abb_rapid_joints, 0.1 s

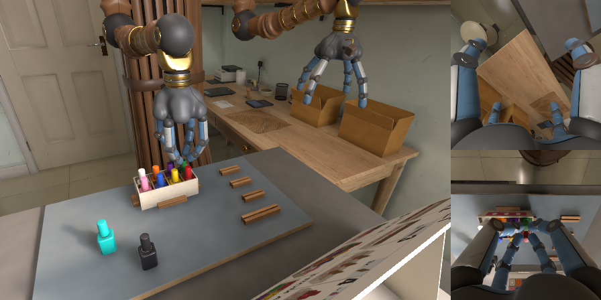R joints 4 -4 -1 103 0 -99 -38, 507 -262 114, 0 0 -100, 82 58 0, 20, tips 0 -19 178, 19 0 179, 0 20 179, -20 0 179. L joints -23 10 24 102 -4 -111 88, 599 222 217, 0 -1 -100, 0 -100 1, 195, tips 0 110 179, 110 0 179, 0 -110 179, -110 0 179. Torso joints 686. Camera 1020 -528 445, -68 54 -49, 61 79 2
T_ROB_R: MoveAbsJ [4.1,-4.1,-1.3,103.0,-0.4,-98.6,-38.0], vmax, fine, tool0;
T_ROB_R: g_MoveTo 20.0;
T_ROB_R: Set_thumb [0.0,-19.4,178.4];
T_ROB_R: Set_index [19.4,-0.3,178.8];
T_ROB_R: Set_middle [0.3,20.2,178.7];
T_ROB_R: Set_ring [-20.3,-0.2,178.8];
T_ROB_L: MoveAbsJ [-23.3,10.3,24.4,101.9,-4.1,-110.9,87.6], vmax, fine, tool0;
T_ROB_L: g_MoveTo 195.4;
T_ROB_L: Set_thumb [0.0,109.8,178.8];
T_ROB_L: Set_index [109.8,0.0,178.8];
T_ROB_L: Set_middle [0.0,-109.8,178.8];
T_ROB_L: Set_ring [-109.8,0.0,178.8];
Set_torso [686.2];

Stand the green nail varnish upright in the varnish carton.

T_ROB_R: MoveAbsJ [4.1,-4.0,-1.3,104.8,-0.3,-100.7,-38.1], vmax, fine, tool0;
T_ROB_R: g_MoveTo 20.2;
T_ROB_R: Set_thumb [0.0,-19.5,178.4];
T_ROB_R: Set_index [19.2,-0.3,178.8];
T_ROB_R: Set_middle [0.3,20.3,178.7];
T_ROB_R: Set_ring [-19.3,-0.2,178.8];
